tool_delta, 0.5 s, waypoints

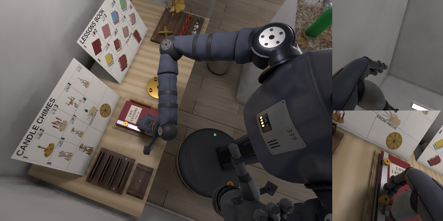R -48 846 227, 0 100 -1, -79 1 61, 13, tips 13 30 124, 24 59 125, 6 59 124, -10 43 56, -22 42 51. L 144 278 12, -30 -70 65, -11 70 70, 96, tips 15 12 123, 21 -106 124, 4 -106 125, -13 -107 122, -28 -104 102. Camera 898, 5 93 37, 100 -6 0

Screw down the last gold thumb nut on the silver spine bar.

R499500500499500575499t500499500i500500500m500500500r500500500l500500500 L499500500
